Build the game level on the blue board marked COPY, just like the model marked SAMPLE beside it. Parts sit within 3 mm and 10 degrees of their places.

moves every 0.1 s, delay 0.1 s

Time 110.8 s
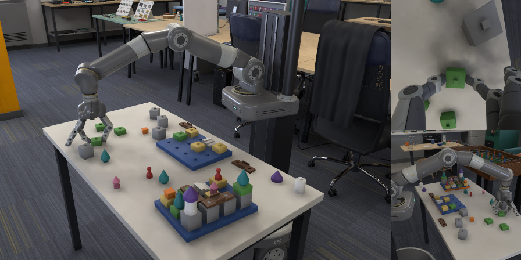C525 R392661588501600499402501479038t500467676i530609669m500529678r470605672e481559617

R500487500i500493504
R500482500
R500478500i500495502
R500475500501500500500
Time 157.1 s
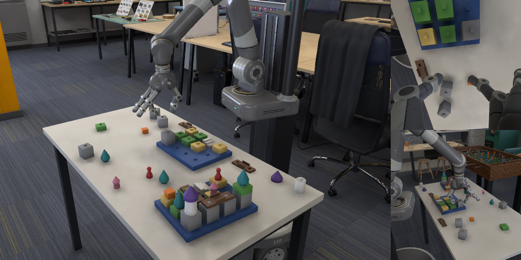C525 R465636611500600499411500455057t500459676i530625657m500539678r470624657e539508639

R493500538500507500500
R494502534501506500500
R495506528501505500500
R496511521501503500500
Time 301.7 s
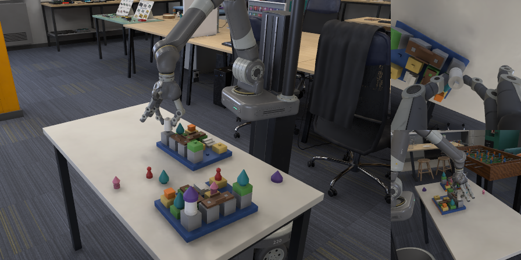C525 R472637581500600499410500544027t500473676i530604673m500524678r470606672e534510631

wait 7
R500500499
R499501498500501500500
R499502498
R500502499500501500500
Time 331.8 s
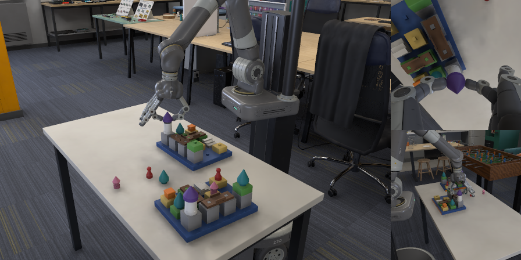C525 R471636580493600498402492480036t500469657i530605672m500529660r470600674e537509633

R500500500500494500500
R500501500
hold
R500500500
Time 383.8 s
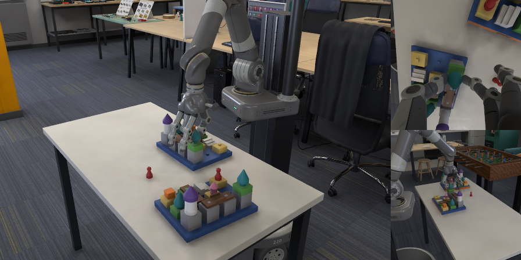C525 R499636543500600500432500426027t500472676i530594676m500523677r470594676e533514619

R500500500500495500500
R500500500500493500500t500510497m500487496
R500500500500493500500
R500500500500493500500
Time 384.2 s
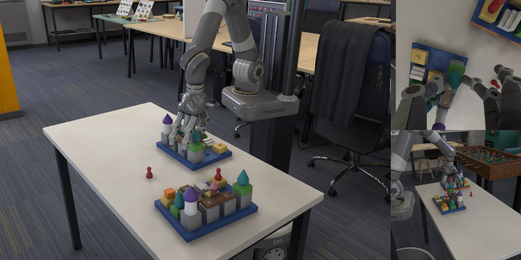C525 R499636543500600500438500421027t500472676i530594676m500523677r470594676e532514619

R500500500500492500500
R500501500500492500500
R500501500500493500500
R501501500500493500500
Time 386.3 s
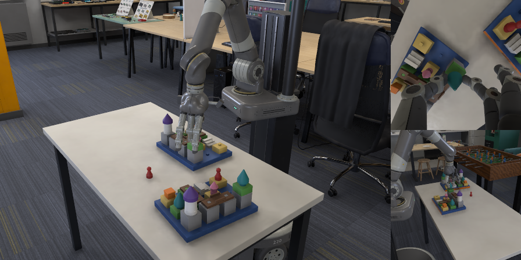C525 R499636542500600500471500404027t500473675i530594676m500523678r470594676e531514620

R500500500500493500500
R500500500500493500500
R500501500500494500500
R500501500500494500500
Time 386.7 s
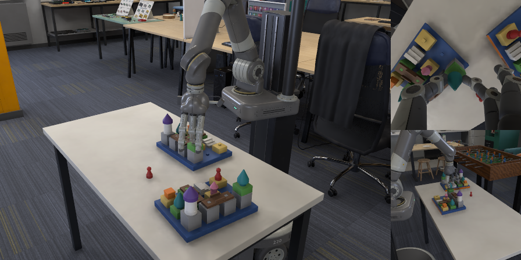C525 R499636542500600500481500402027t500473675i530594676m500523678r470594676e530514620

R500500500500493500500
R500500500500493500500
R500500500500495500500
hold
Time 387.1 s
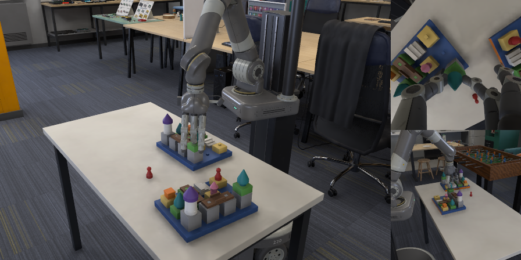C525 R499636542500600500491500400027t500473675i530594676m500523678r470594676e530514620

hold
hold
R500501500
hold
R500500500
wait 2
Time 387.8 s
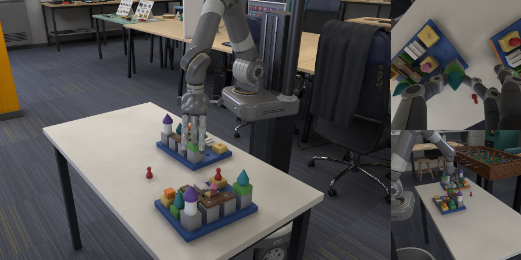C525 R499636542500600500492500400027t500473675i530594676m500523678r470594676e530515620

hold
hold
R500500501500497500500
R500500501500494500500
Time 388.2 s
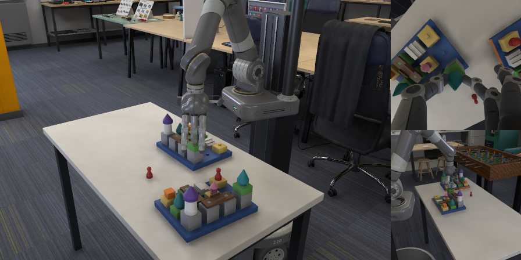C525 R499636542500600500493500400027t500473675i530594676m500523678r470594676e530515620

R500500500500493500500
R500501500500493500500
R500501500500494500500
R501500500500494500500
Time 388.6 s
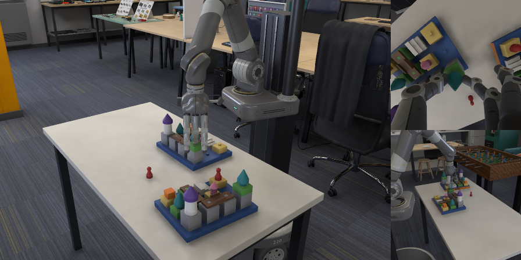C525 R499636542500600500503500400027t500473675i530594676m500523678r470594676e529515620

R501500500500493500500
R500500500500493500500
R500501501500493500500
R500500501500494500500
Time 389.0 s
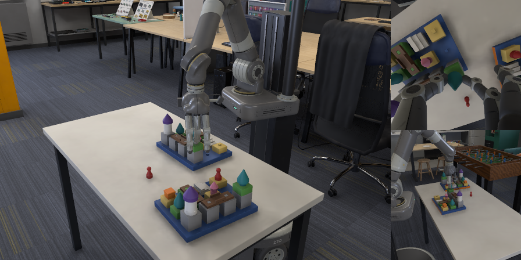C525 R499636542500600500513500401027t500473675i530594676m500523678r470594676e529515621

R500500500500494500500
R500500500500494500500
R500500500500496500500
hold
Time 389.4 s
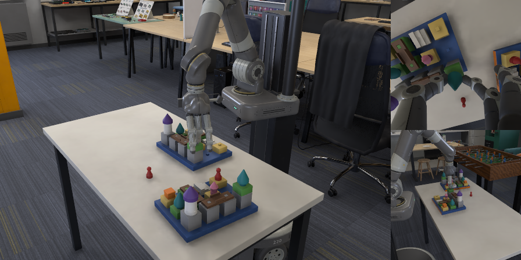C525 R499636542500600500523500403027t500473675i530594676m500523678r470594676e529515621

hold
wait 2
R500501500
hold
hold
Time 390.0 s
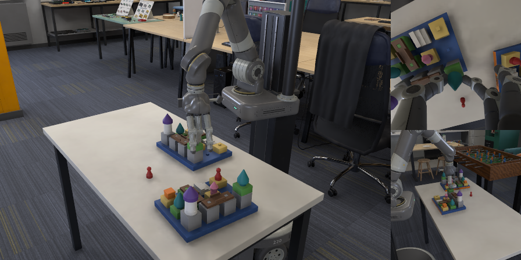C525 R499637542500600500523500403027t500473675i530594676m500523678r470594676e528515621

hold
R500501500
R500502500
R500504500
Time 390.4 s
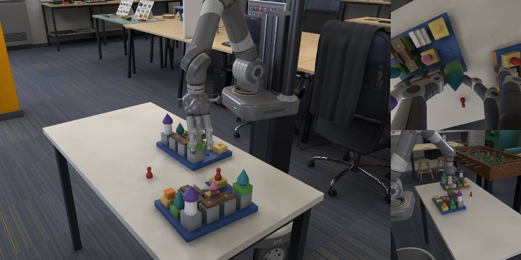C525 R499637542500600500523500403027t500473675i530594676m500523678r470594676e528515621

R500500500
hold
hold
hold
hold
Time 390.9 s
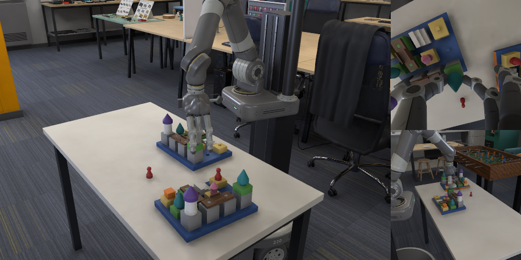C525 R499637542500600500523500403027t500473675i530594676m500523678r470594676e528515621

hold
R500499501500499500500
R500500501499496500500
R501500501497494501500
R500500501496494501500
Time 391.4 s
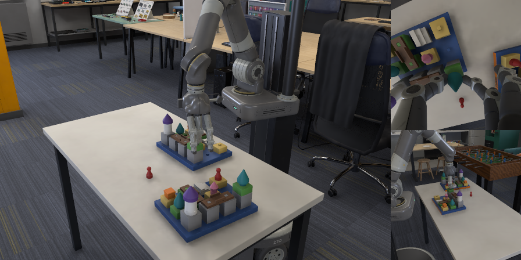C525 R499637542500600499527499404027t500473675i530594676m500523678r470594676e528515621

R500500502497493501500
R500501501498493500500
R500500500499493500500
R500500500500494500500
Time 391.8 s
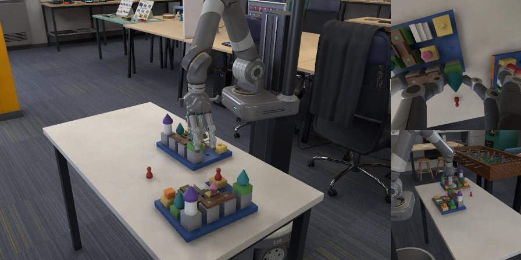C525 R499637542499600495537495407027t500473675i530594676m500523678r470594676e529514624

R500500500500494500500
R500500500500493500500
R500500500500493500500
R500500500500494500500
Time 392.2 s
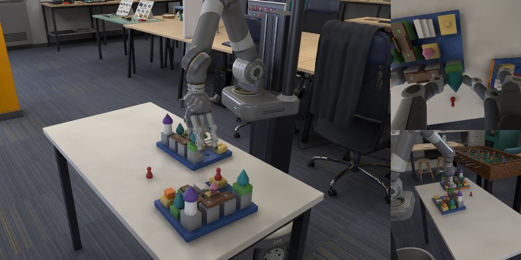C525 R499637542499600495546496411027t500473675i530594676m500523678r470594676e529514624

R500500500500494500500
hold
R500501500
hold
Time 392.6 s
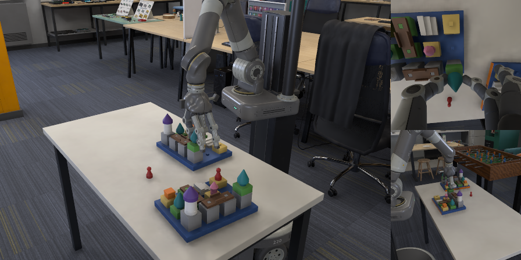C525 R499637542500600495552496415027t500473675i530594676m500523678r470594676e528514624

hold
R500500501
hold
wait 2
R500500500
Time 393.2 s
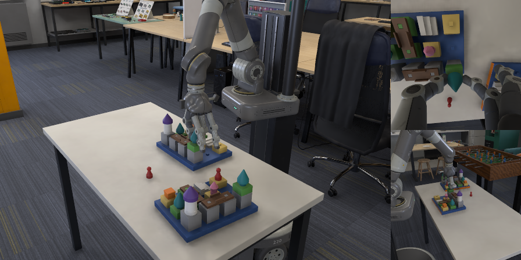C525 R499637542500600495552496415027t500473675i530594676m500523678r470594676e528514624

R500501500500502500500
R500502500500503500500
R500503500500503500500
R500503500
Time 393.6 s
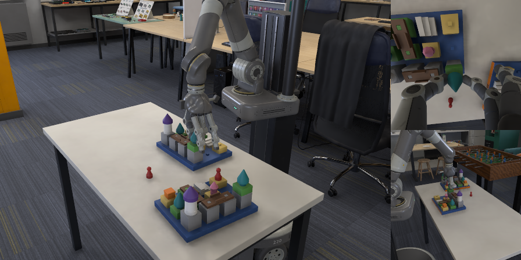C525 R499638542500600495549496413027t500473675i530594676m500523678r470594676e528514624

R500502500
R500501500
R500500500
hold
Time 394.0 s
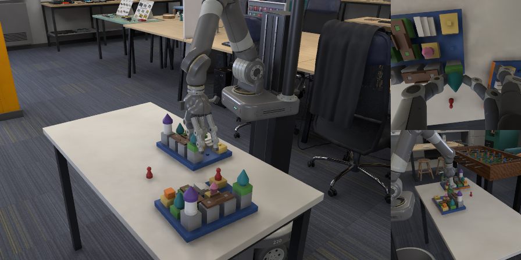C525 R499639542500600495549496413027t500473675i530594676m500523678r470594676e528514624

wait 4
Rt500507498m500490497
Rt500502499m500497499
Rt500499500m500501500
Rt500498500m500502500
Rt500497500m500503500
Rt500495500i500502499m500505500r500502499
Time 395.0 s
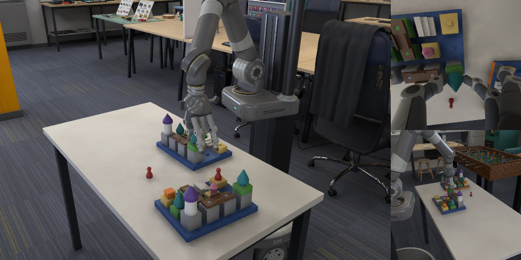C525 R499639542500600495549496413030t500471675i530594676m500525678r470594676e528514624

Rt500492500i500515492m500508500r500515492
Rt500495500i500517491r500520489
Rt500497500i500516490r500517490
Ri500515489r500514490
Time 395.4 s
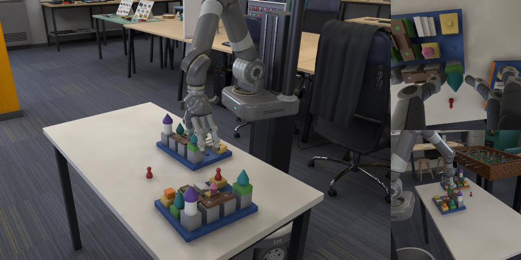C525 R499639542500600495549496413044t500465676i530606670m500532678r470607670e528514624

Ri500513490r500511491
Rr500508493
Ri500505496r500505496
hold
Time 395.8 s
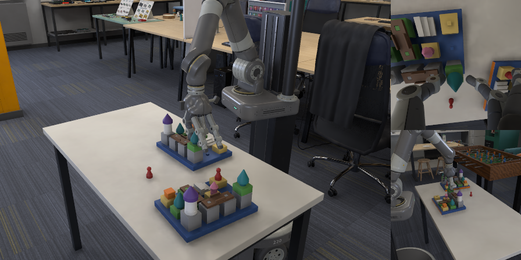C525 R499639542500600495549496413046t500464676i530622659m500534678r470622659e528514624

hold
R500495500
R500489500
R498484499
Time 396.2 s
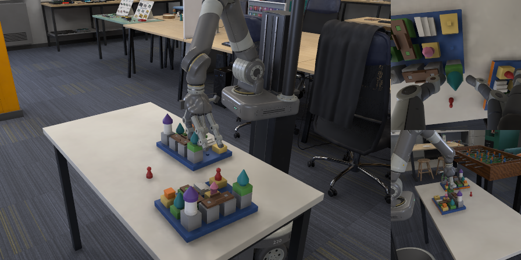C525 R499637542499600495549496413046t500464676i530624657m500534678r470625657e528514624

R494483498
R486486494501501500500
R479490489502501500500
R472498485502504499500
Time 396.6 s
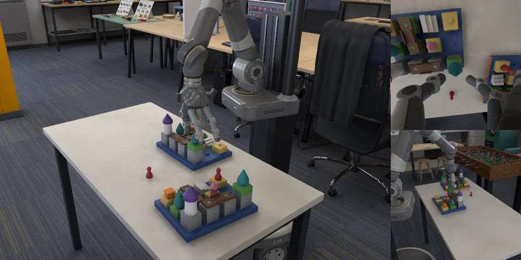C525 R495631540499600495548496412046t500464676i530624657m500534678r470625657e529513625

R467505482501508499500
R463509481501512500500
R461510480501514501500
R461510480501515500500
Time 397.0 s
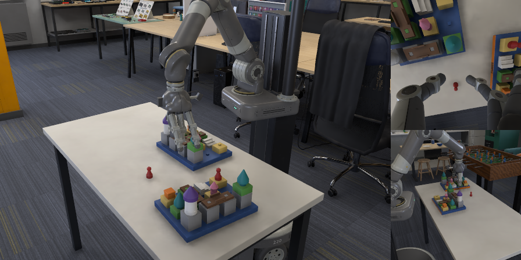C525 R480633532500600498535498406046t500464676i530624657m500534678r470625657e519521617

R461510481501516500500
R464512483501514500500
R469514484501512501500
R476518487500510501500
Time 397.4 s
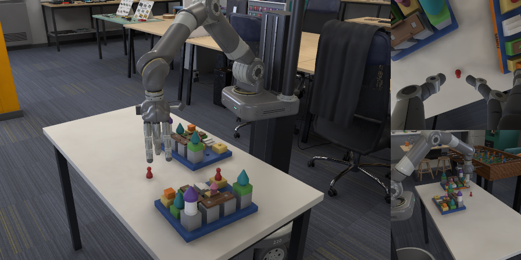C525 R464638524501600500513500401046t500464676i530624657m500534678r470625657e509532606

R484522492500507501500
R491522496499504501500
R496519498
R499515500
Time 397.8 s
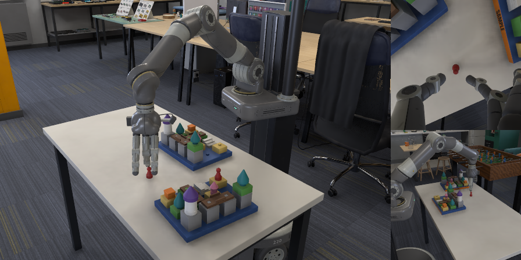C525 R457647521500600501504501400046t500464676i530624657m500534678r470625657e504541600

R500512500
R500506500
hold
R500499500500500500500
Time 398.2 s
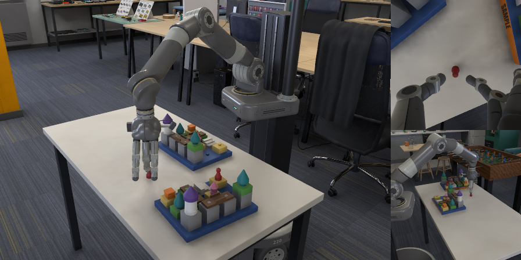C525 R457651521500600500504500400046t500464676i530624657m500534678r470625657e503542599

hold
hold
hold
R500500501t500503500m500496500
R500502501499500500500t500504500m500495500
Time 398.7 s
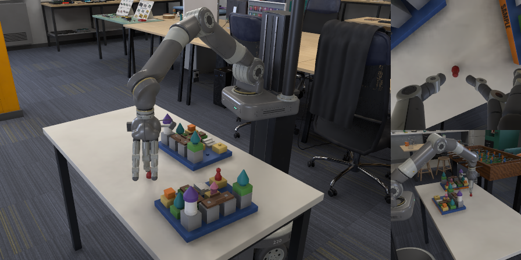C525 R457651521500600500504500400046t500464676i530624657m500534678r470625657e503543599

R500505501498500500500t500504500m500495500
R500506501498500500500t500504500m500495500
R500505500t500504500m500495500
R500504500498500500500t500504500
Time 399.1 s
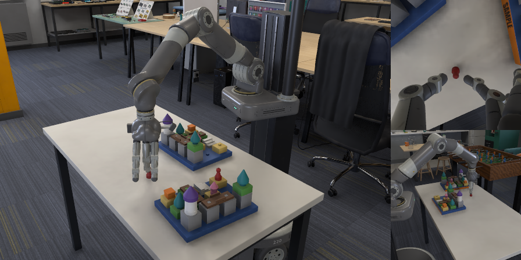C525 R457653521500600498504498400035t500469675i530624657m500527678r470625657e502542600

R500505501t500500501m500499500
R500506501499500500500t500503499i500498502m500494498r500498502
R500506500499500500500t500501500i500501500m500499500r500501500
R500506501498500500500t500504499i500498502m500494499r500498502
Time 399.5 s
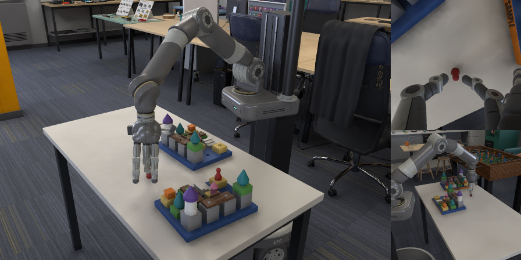C525 R457656521500600496504496400028t500472675i530624658m500523677r470624658e502543601

R500505501t500500501i500501499m500502501r500500499
R500505501t500501501
R501505500r500503497
R501504500
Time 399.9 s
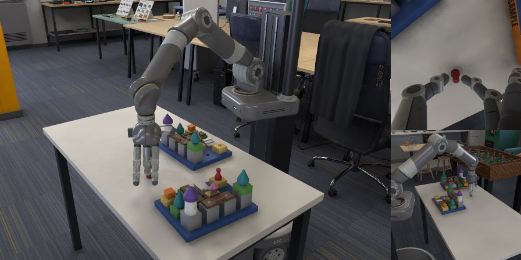C525 R457658521500600495504495400027t500473676i530622659m500523678r470620661e501543601

R500502500r500505496
Rr500505496
Rr500502498
hold
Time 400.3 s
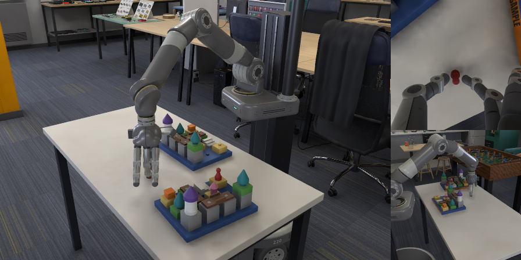C525 R457659521500600495504495400027t500473676i530622659m500524678r470625657e501543601

Rr500501499
Rt500506500m500495500r500502498
hold
Rt500506500m500495500
